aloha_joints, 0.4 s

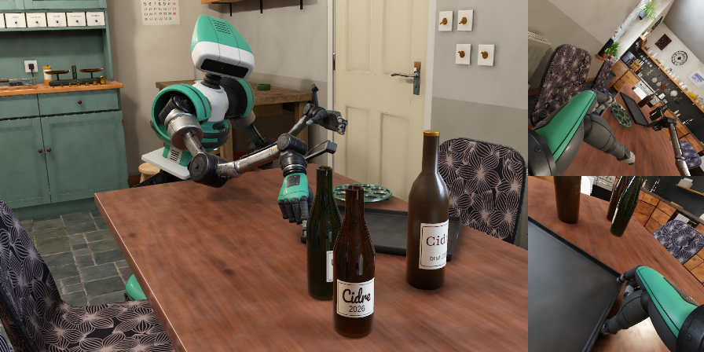R joints 69 36 -1 62 -5 -83 67, 678 -603 768, 27 -3 -96, 10 -99 6, 61, tips 12 -4 125, 15 99 126, 6 44 72, -10 41 63, -21 40 58. L joints 34 28 -6 126 74 -52 58, 542 50 916, -3 -99 -13, -100 4 -3, 96, tips 15 12 123, 21 -106 124, 4 -106 125, -13 -107 122, -28 -104 102. Torso joints 85. Camera 1049 -1852 1238, -35 90 -25, 93 36 -3
[0.598, 0.486, -0.110, 2.192, 1.299, -0.900, 1.004, 1.00, 0.015, 0.012, 0.123, 0.021, -0.106, 0.124, 0.004, -0.106, 0.125, -0.013, -0.107, 0.122, -0.028, -0.104, 0.102, 1.201, 0.631, -0.009, 1.088, -0.084, -1.455, 1.169, 0.63, 0.012, -0.004, 0.125, 0.015, 0.099, 0.126, 0.006, 0.044, 0.072, -0.010, 0.041, 0.063, -0.021, 0.040, 0.058, 0.085]

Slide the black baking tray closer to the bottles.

[0.599, 0.486, -0.111, 2.191, 1.298, -0.900, 1.004, 1.00, 0.015, 0.012, 0.123, 0.021, -0.106, 0.124, 0.004, -0.106, 0.125, -0.013, -0.107, 0.122, -0.028, -0.104, 0.102, 1.263, 0.592, -0.039, 1.015, -0.138, -1.461, 1.243, 0.51, 0.015, 0.004, 0.127, 0.015, 0.090, 0.128, 0.006, 0.044, 0.069, -0.010, 0.041, 0.061, -0.021, 0.040, 0.056, 0.085]
